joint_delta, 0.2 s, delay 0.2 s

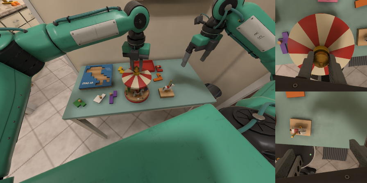R joints 67 84 -38 125 -74 115 -136, 384 -431 239, 0 0 -100, 0 -100 0, 110. L joints 101 -3 -82 88 100 -97 61, 469 -161 211, 0 0 -100, -53 -85 0, 28. Torso joints 514. Camera 123 -30 516, 55 -22 -81, -37 -93 0

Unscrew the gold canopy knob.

R500499500500499500500500 L503501497502500504587472
